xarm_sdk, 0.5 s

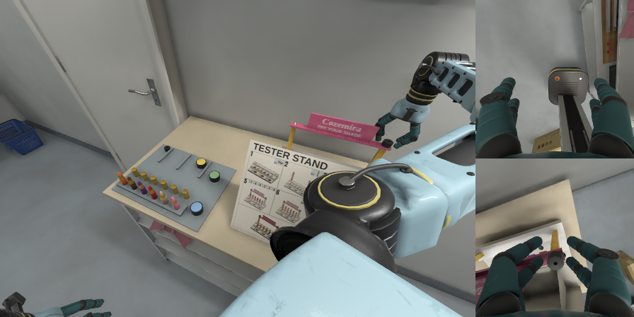R 30 -758 219, 0 1 -100, -100 4 0, 35, tips 19 -26 131, 19 26 131, -19 26 131, -19 -27 131. L 383 149 62, 0 0 -100, 0 -100 0, 112, tips 19 66 131, 19 -66 131, -19 -66 131, -19 66 131. Base. Head -50 45. Camera 103 -65 607, 45 -55 -70, -77 -64 0
right.set_servo_cartesian([29.6, -758.0, 218.6, -179.8, 0.5, -92.1])
right.set_gripper_position(269)
right.move_thumb(18.6, -25.7, 131.2)
right.move_index(18.6, 25.8, 131.1)
right.move_middle(-18.6, 26.1, 131.2)
right.move_ring(-18.6, -26.5, 131.1)
left.set_servo_cartesian([382.7, 149.3, 61.7, -180.0, 0.1, 0.0])
left.set_gripper_position(850)
left.move_thumb(18.6, 66.1, 131.0)
left.move_index(18.6, -66.1, 131.0)
left.move_middle(-18.6, -66.1, 131.0)
left.move_ring(-18.6, 66.2, 131.0)
base.move(0.0, 0.0, 0.0)
head.move(-50.4, 44.6)

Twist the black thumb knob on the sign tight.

right.set_servo_cartesian([27.7, -757.5, 218.0, -179.9, -0.4, -96.8])
right.set_gripper_position(164)
right.move_thumb(18.6, -17.4, 131.2)
right.move_index(18.6, 18.0, 131.1)
right.move_middle(-18.6, 18.3, 131.2)
right.move_ring(-18.6, -17.7, 131.2)
left.set_servo_cartesian([382.6, 149.2, 61.8, -180.0, 0.1, 0.0])
base.move(0.1, 0.1, 0.0)
